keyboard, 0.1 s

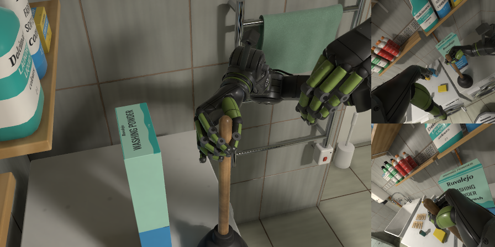R 54 443 483, 22 30 -93, -97 1 -23, 0, tips 15 41 122, 20 50 125, 5 48 122, -12 59 120, -27 87 110. L 212 325 448, 0 100 0, 97 0 23, 96, tips 15 12 123, 21 -106 124, 4 -106 125, -13 -107 122, -28 -104 102. Camera 820, -3 62 78, 100 5 0

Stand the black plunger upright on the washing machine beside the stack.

R> d1 r5 w2
